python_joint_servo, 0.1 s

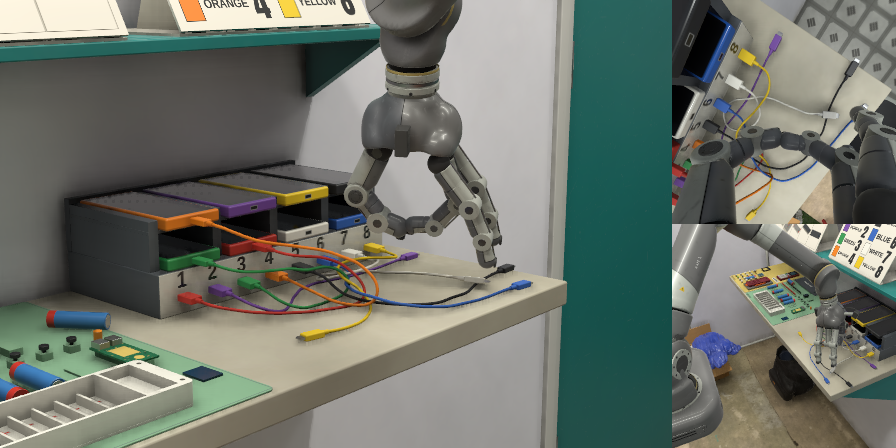R joints -49 44 -41 101 -142 -46 -21, 625 138 65, 15 -15 -98, -85 -53 -5, 0, tips 0 -14 160, 30 95 176, 0 4 155, -30 95 176. Torso joints 780. Camera -204 1061 352, 70 -68 -22, -70 -72 -1
arm.servo_j([-0.864, 0.772, -0.710, 1.771, -2.483, -0.800, -0.358])
arm.gripper.move(0.000)
arm.move_thumb(0.000, -0.014, 0.160)
arm.move_index(0.030, 0.095, 0.176)
arm.move_middle(0.000, 0.004, 0.155)
arm.move_ring(-0.030, 0.095, 0.176)
torso.move(0.780)

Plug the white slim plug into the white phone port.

arm.servo_j([-0.873, 0.812, -0.746, 1.728, -2.433, -0.910, -0.170])
arm.gripper.move(0.001)
arm.move_thumb(0.000, -0.006, 0.153)
arm.move_index(0.030, 0.105, 0.171)
arm.move_middle(0.000, -0.001, 0.154)
arm.move_ring(-0.030, 0.104, 0.171)
